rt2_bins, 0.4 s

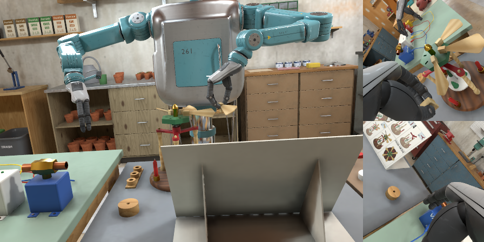R 458 -379 243, 0 0 -100, 93 37 0, 96, tips 15 -12 123, 22 106 124, 4 106 125. L 412 66 269, 2 1 -100, -31 95 1, 8, tips 15 -36 123, 21 -59 125, 4 -60 125. Base. Camera 1400 2 469, -97 -7 -25, -5 100 -8

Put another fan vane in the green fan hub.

0 128 128 128 128 128 128 0 128 128 128 128 128 128 128 128 128 130 61 164 127 126 147 255 128 128 128 128 128 128 128 128 128 128 128 128
